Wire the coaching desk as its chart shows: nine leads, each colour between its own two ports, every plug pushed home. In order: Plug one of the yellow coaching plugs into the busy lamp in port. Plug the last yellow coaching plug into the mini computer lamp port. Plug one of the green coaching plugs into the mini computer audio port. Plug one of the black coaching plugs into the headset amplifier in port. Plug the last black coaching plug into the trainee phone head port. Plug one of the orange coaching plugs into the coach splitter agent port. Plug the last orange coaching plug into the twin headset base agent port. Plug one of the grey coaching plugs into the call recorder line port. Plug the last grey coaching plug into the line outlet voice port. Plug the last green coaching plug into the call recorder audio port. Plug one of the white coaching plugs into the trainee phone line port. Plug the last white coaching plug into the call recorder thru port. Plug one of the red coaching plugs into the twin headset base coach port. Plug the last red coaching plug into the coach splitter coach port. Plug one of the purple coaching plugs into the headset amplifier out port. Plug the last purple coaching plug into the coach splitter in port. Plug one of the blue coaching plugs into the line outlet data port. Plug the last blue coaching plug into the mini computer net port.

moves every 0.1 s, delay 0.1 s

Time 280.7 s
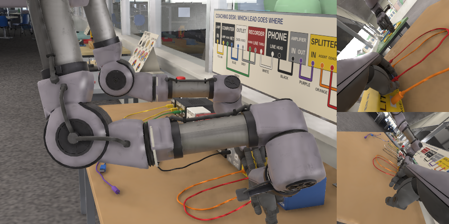C515 R548599431516596525484478596029t515525625i522569626m505569625r489540566l473538560e469549402 L557612510524596483477522595013t517466623i522438626m505439625r488458556l472460551e467550530

Lt498507501i500496499m500496500r500501505l500501504
Lt499503501m500499501r500501506l500501505
Li500501500r500501505l500501504
Lr500500504l500501504
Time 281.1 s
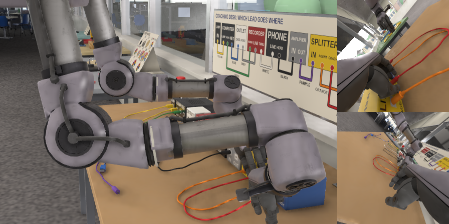C515 R548599431516596525484478596029t515525625i522569626m505569625r489540566l473538560e469549402 L557612510524596483477522595026t515474624i522432625m505433625r489460563l473462557e467550530

hold
Lr500500501
Lt500502500i500498500m500498500
R500500500500501501500 L498498499
R501500499499503501500 L497496499r500500501
R502501498498506502500 L494493498
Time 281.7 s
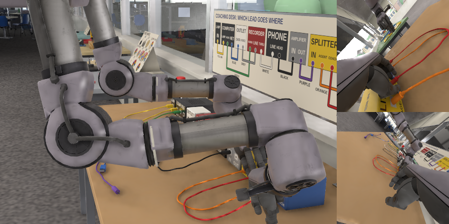C515 R548599431515596524485478596029t515525625i522569626m505569625r489540566l473538560e469549402 L557612509524596483477522595028t515475624i522431625m505432626r489460566l473462560e466550530

R502501498498509503500 L492490497
R502501498497511504500 L490489498500499501500
R503501497496512505500 L490489501501497501500
R504501497496513505500 L489489504501495503500
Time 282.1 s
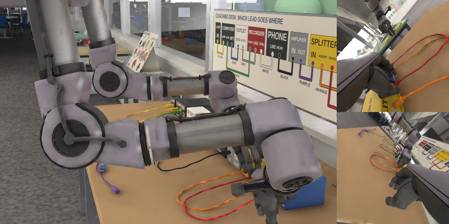C515 R549600430514597519498481598029t515525625i522569626m505569625r489540566l473538560e467550402 L554608508524596484477522595029t515476624i522431625m505431626r489460566l473462560e462551528

R504501496496514506500 L489488506501492504500
R504502495495516507500 L488489508502490506500
R505502496494516507500 L488491510503488507500
R505502496494516506500 L490493511503486508500
